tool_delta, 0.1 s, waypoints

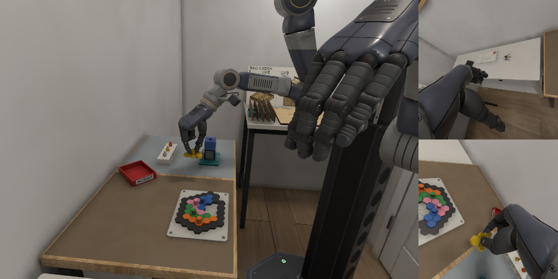R -42 326 685, 0 100 1, -90 0 -43, 0, tips 16 36 124, 17 57 125, 6 45 62, -11 43 56, -22 42 51. L 141 95 256, 0 100 0, 85 0 53, 96, tips 15 12 123, 21 -106 124, 4 -106 125, -13 -107 122, -28 -104 102. Base. Camera 443, 1 39 92, 100 -3 0

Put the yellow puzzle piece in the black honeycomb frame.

R522501506499500474500t502515495i502485494m500500500r500500500l501499501 L501500500 B500500500
